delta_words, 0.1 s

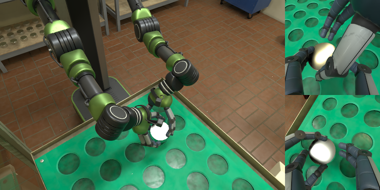R 70 636 319, 52 85 -6, -32 12 -94, 79, tips 0 -73 145, 12 23 146, -12 23 147. L 65 645 356, -15 73 -66, -95 9 31, 62, tips 0 21 144, 12 -54 148, -12 -64 147. Camera 726, 2 78 62, 100 -3 0

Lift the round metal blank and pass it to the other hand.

R right 0 tipaway 0 close 5t500501500i500495500m500495500 L up 1 tipaway 0 close 15t500475489i500518500m500532501
